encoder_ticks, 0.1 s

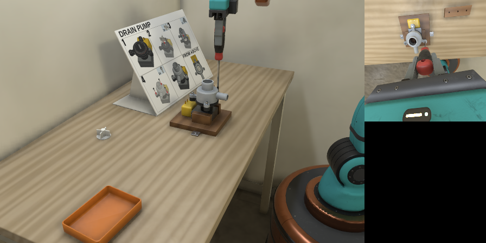R joints -3 -12 101 0 91 -167, 534 29 258, 0 0 -100, -16 -99 0, 32. Camera 508 1040 526, 12 -87 -48, -99 -13 0
2010,1917,3196,2050,3081,144,32

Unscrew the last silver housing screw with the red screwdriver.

2010,1917,3190,2050,3087,142,22
